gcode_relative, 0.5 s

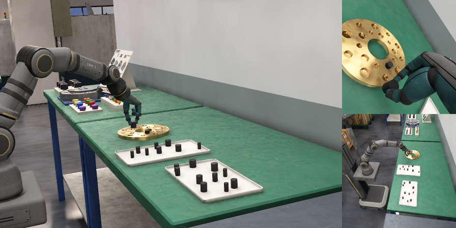R 560 257 80, -1 0 -100, 94 35 -1, 9, tips 13 23 104, 13 52 105, 6 37 54. Base. Camera 71 -1336 441, 37 91 -20, 92 -38 -5

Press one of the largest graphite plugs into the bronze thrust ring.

G91 G1 X-0.6 Y38.1 Z-14.8 A-0.2 B0.0 C2.4 S0.0
